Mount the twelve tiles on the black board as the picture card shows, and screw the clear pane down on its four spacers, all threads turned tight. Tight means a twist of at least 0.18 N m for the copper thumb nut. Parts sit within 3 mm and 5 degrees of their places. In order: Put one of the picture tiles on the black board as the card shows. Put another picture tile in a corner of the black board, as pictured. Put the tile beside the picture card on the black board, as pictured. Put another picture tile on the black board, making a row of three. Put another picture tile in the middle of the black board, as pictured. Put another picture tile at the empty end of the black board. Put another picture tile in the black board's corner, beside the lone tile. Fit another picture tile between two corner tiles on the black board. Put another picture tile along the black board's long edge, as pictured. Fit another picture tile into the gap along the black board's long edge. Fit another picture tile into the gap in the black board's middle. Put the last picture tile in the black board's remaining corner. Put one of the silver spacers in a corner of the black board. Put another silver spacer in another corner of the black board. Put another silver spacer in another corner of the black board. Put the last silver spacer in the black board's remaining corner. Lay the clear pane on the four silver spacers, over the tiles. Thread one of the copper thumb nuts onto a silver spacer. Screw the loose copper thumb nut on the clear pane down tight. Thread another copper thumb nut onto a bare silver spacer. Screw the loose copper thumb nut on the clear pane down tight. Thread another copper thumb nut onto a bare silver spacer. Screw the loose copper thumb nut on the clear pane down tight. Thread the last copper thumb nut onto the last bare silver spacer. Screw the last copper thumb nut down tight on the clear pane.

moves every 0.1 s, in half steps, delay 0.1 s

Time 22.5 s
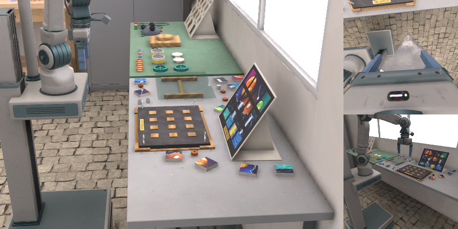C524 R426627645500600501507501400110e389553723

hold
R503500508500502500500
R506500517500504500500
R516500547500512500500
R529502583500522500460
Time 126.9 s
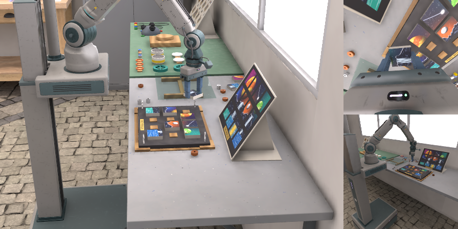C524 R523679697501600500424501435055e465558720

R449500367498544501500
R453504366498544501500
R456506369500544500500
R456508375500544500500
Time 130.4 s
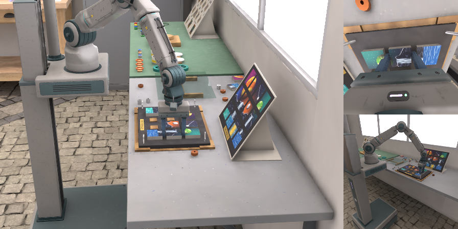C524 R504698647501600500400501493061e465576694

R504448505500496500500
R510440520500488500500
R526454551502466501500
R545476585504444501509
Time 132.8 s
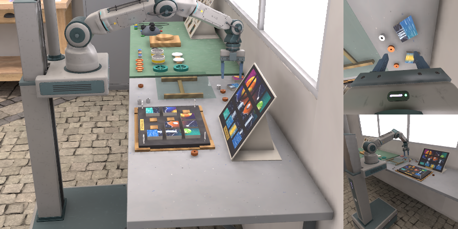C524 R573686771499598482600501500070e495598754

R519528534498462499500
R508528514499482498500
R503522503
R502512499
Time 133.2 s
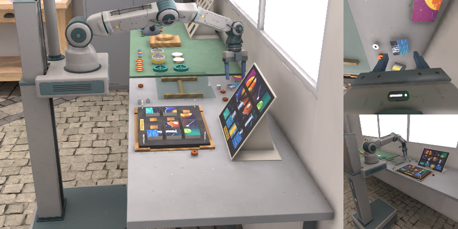C524 R578691780505598480595501530070e497607761

R500506500
hold
hold
hold
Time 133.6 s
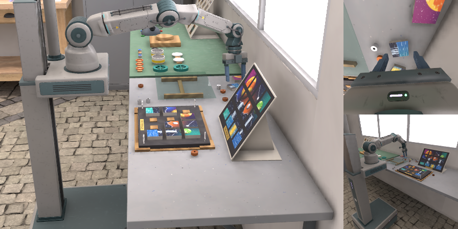C524 R578693780506598480595501530070e497608761

R499508498500496500500
R497518497500494500500
R495528497500494500500
R496532501500496500500
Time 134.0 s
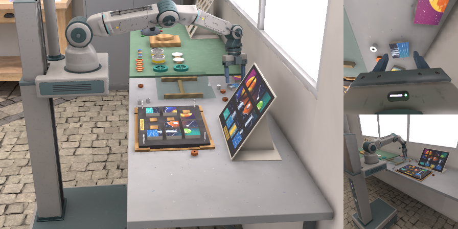C524 R578695780506598480595501533070e497608761

R497530503
R499524502
R500514500
R500508500
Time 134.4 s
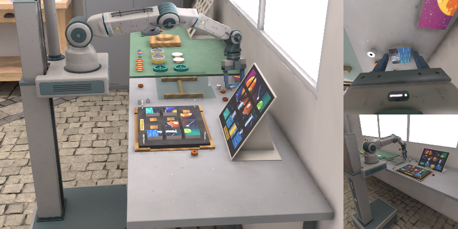C524 R577701780506598480594501534070e497611761

hold
hold
R500500500500500500477
hold
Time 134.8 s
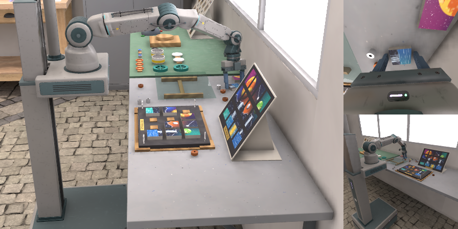C524 R577701780506598480594501534070e497612761

hold
hold
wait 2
R498480501500500500490e498488488
R498458499e496470487
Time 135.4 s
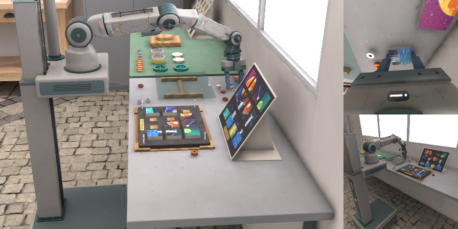C524 R577701780506598480594501534055e497612761

R498430492500504500500
R492416486500512500500
R468416464500534500500
R441428438500556500500
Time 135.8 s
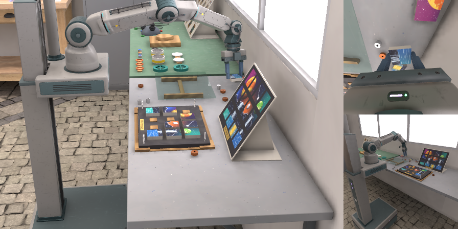C524 R576687779506598480596500528055e496603758

R421456419500576500500
R414484411501586502500
R411500408501590502500
R413502405501590502500
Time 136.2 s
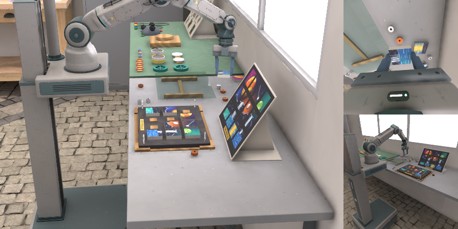C524 R560679762495598480597500474055e490583748

R413500405501590502500
R415502405501590502500
R415502405501590502500e462456443
R412500403501590502500
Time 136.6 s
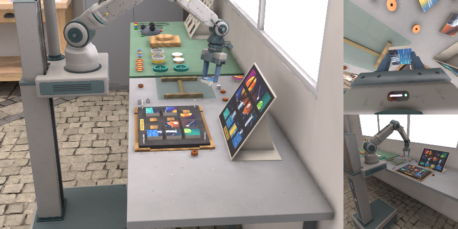C524 R542680743484598488561500421055e482571738

R408498405500590500500
R407498409500590500500
R409498408501588502500
R412500403501588502500
